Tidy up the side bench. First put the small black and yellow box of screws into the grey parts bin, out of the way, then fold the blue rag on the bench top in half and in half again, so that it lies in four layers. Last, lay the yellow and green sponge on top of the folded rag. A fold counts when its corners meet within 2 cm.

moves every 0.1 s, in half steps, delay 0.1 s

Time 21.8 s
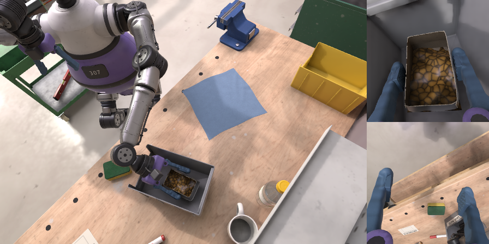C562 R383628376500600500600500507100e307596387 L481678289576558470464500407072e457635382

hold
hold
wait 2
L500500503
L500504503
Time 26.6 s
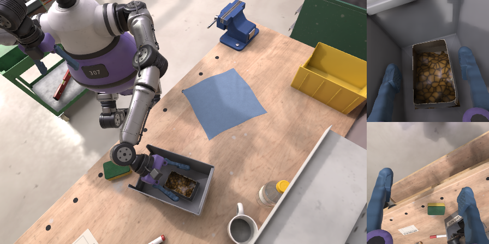C562 R383628376500600500600500507100e307596387 L480675289576558470464500407089e457634382

L496448501
L493448504
L490450506
L490454506
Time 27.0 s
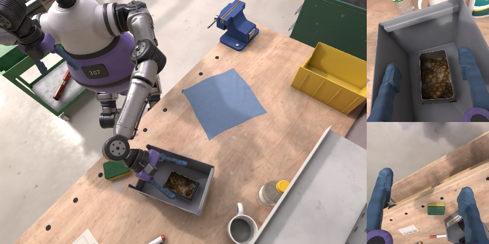C562 R383628376500600500600500507100e307596387 L479664290576558470464500407089e457628383

L491454505
L488456502
L490458501
L490468501
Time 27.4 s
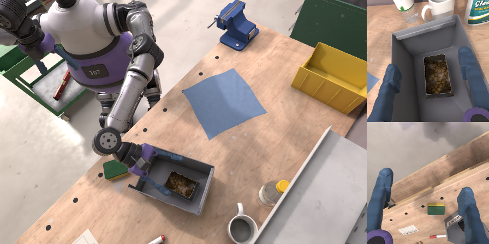C562 R382628376500600500600500507100e307596387 L476654291576558470464500407089e455624384

L491474502
L494482502
L496488501
L498494501
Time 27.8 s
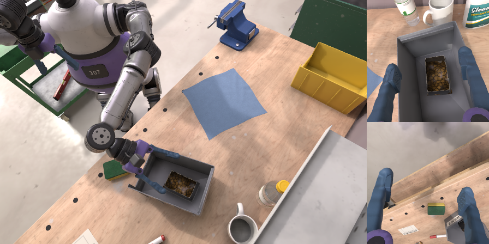C562 R383628376500600500600500507100e307596387 L475650291576558470464500407089e454622384

hold
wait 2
R500498500 L500502500
R500494500
R500490500e500490500 Le503490500
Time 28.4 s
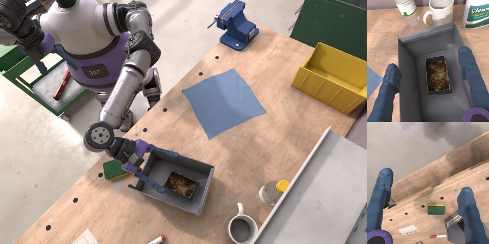C562 R382628376500600500600500507100e307596387 L475650291576558470464500407089e454622384

R500486500e499482498 Le506486500
R500480500e499478498 Le507484499
R500476500e500476500 L500504500e507486499
R500472500e500470500 Le507482499
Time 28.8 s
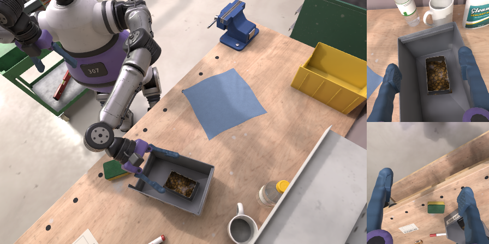C562 R383624376500600500600500507100e307591387 L475650291576558470464500407089e455619384

R500468500e500466500 Le507480499
R500464500e500464500 Le506478498
R500462500e500462500 Le506478498
R500460500e500460500 Le506476498
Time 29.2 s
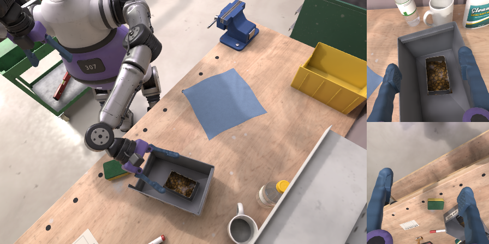C562 R382616376500600500600500507100e306583387 L475650291576558470464500407089e456614384

R500458500e500458500 Le506476498
R500458500e500458500 Le503476497
R500458500e500458500 Le503476497
R500460500e500458500 Le503478497
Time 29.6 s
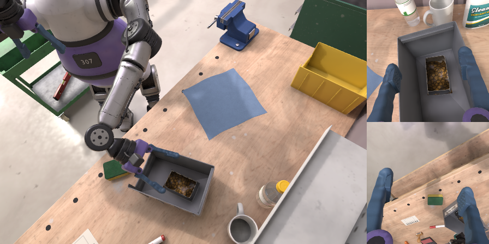C562 R382607376500600500600500507100e307574387 L475650291576558470464500407089e457608383

R500460500e500460500 Le502478496
R500462500e500462500 Le500478497
R500466500e500464500 Le500482497
R500470500e500468500 Le500484497
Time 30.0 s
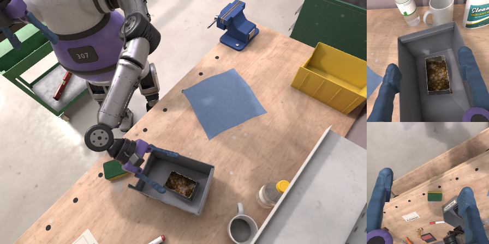C562 R383598376500600500600500507100e306565387 L475650291576558470464500407089e457604382

R500472500e500472500 L500498500e499486498
R500476500e500478500 Le499488498
R500480500e500482500 Le499490498
R500486500e500486500
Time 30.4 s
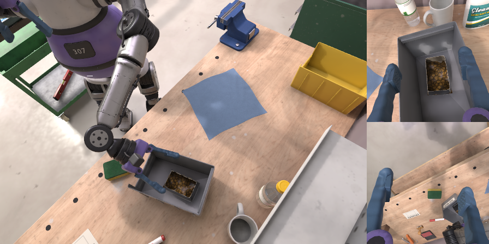C562 R382592376500600500600500507100e306560387 L475650291576558471464500407089e457601382

R500492500
hold
hold
hold
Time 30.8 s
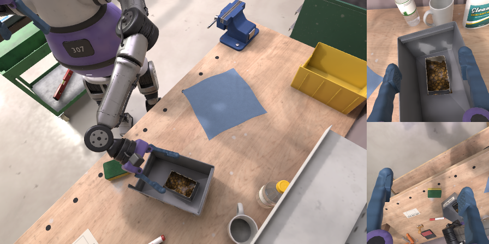C562 R382591376500600500600500507100e306559387 L475650291576558470464500407089e457601382

L501498504
L504496507501502502503
L509496511503502503503
L511496517504504505496
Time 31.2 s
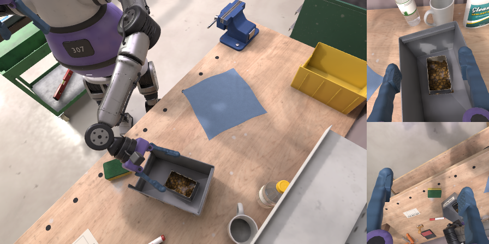C562 R382591376500600500600500507100e306559387 L476649293575559470463500407092e460599383

L513496525505506506500
L517494533506506508490
L521494537509508508500
L525496542509508508497
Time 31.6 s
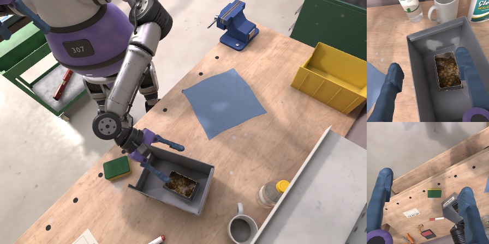C562 R382591376500600500600500507100e306559387 L479648300570564469458503409082e471595388

L530496548509510511500
L536496556510510512496
L540496563512510511500
L543498566512512511496
